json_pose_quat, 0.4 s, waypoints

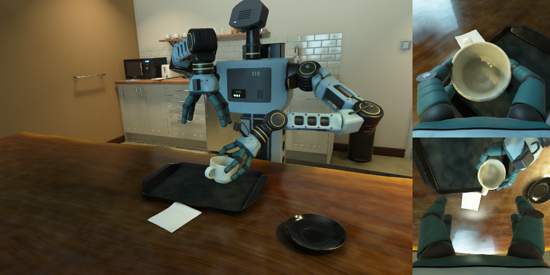R 548 21 280, 0 0 -100, 0 100 0, 112, tips 19 -66 131, 19 66 131, -19 66 131, -19 -66 131. L 502 58 115, 57 -57 -59, -70 -71 1, 82, tips 19 48 131, 19 -50 132, -19 -46 132, -19 46 132. Camera 1257 406 469, -84 -46 -29, -46 88 -5
{"right": {"position": [0.548, 0.021, 0.280], "rotation": [0.001, 0.000, -1.000, 0.001], "gripper": 0.112, "thumb": [0.019, -0.066, 0.131], "index": [0.019, 0.066, 0.131], "middle": [-0.019, 0.066, 0.131], "ring": [-0.019, -0.066, 0.131]}, "left": {"position": [0.502, 0.058, 0.115], "rotation": [0.175, 0.828, -0.335, 0.415], "gripper": 0.082, "thumb": [0.019, 0.048, 0.131], "index": [0.019, -0.050, 0.132], "middle": [-0.019, -0.046, 0.132], "ring": [-0.019, 0.046, 0.132]}}

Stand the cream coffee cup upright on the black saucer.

{"right": {"rotation": [0.000, 0.000, -1.000, 0.000]}, "left": {"position": [0.542, 0.163, 0.114], "rotation": [0.118, 0.868, -0.237, 0.421], "gripper": 0.067, "thumb": [0.019, 0.030, 0.131], "index": [0.019, -0.022, 0.131], "middle": [-0.019, -0.022, 0.131], "ring": [-0.019, 0.020, 0.130]}}
